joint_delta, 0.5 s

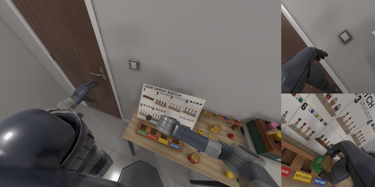R joints 17 51 -95 102 19 -106 83, 393 -46 121, -14 -21 -97, 98 -16 -11, 36, tips 16 19 124, 23 70 126, 6 70 125, -10 43 56, -22 41 51. L joints 92 6 -15 114 77 -81 -58, 365 453 293, 71 1 -71, -71 -1 -71, 96, tips 15 12 123, 21 -106 124, 4 -106 125, -13 -107 122, -28 -104 102. Torso joints 732. Base. Camera 106 32 732, 62 26 -74, 39 -92 0

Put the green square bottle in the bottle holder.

R270519592346533561502485t502524495i499488497m500489496r500500500l500500500 L500500500500501500500500 B500500500
